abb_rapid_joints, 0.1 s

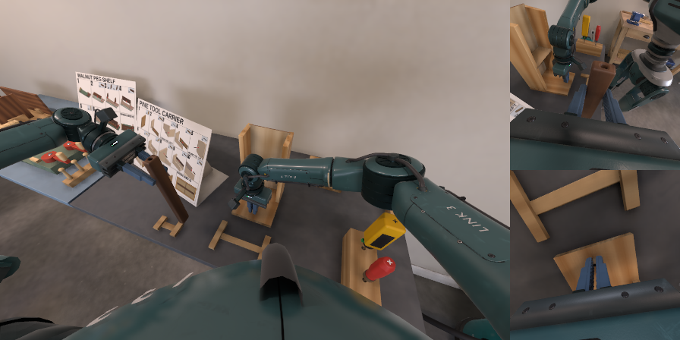R joints 73 1 -104 68 -101 71 -88, 452 48 37, 0 0 -100, 34 94 0, 6. L joints 69 76 -77 94 147 -84 84, 382 275 272, -22 -85 -47, -97 26 -1, 31. Torso joints 483. Base. Head 6 46. Camera 108 8 593, 70 7 -72, 10 -100 0
T_ROB_R: MoveAbsJ [73.4,0.6,-104.0,68.3,-100.7,71.3,-88.4], vmax, fine, tool0;
T_ROB_R: g_MoveTo 6.2;
T_ROB_L: MoveAbsJ [69.0,75.8,-77.2,93.7,146.9,-84.0,84.3], vmax, fine, tool0;
T_ROB_L: g_MoveTo 31.4;
Set_torso [483.4];
Set_base [0.0,0.0,0.0];
Set_head [5.7,45.7];

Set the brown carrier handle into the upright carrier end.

T_ROB_R: MoveAbsJ [72.1,-0.1,-104.6,66.3,-101.1,70.2,-89.2], vmax, fine, tool0;
T_ROB_R: g_MoveTo 0.0;
T_ROB_L: MoveAbsJ [69.0,75.5,-77.2,93.2,147.0,-84.3,84.3], vmax, fine, tool0;
T_ROB_L: g_MoveTo 0.0;
Set_base [0.1,0.1,0.0];
Set_head [5.6,45.7];
